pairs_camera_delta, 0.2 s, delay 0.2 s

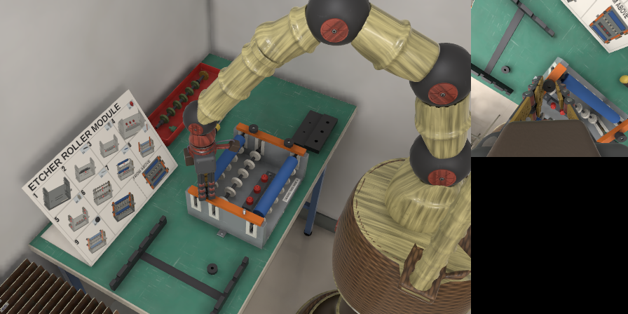R -82 87 1359, 0 64 76, -21 -75 63, 27. Base. Camera 1232, 0 -65 -76

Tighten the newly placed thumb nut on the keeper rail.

position x=+2 y=+1 z=-1 rotation rx=-0.1 ry=+30.6 rz=+36.0 grip=-9 | base forward=+0 left=+0 turn_left=+0.0
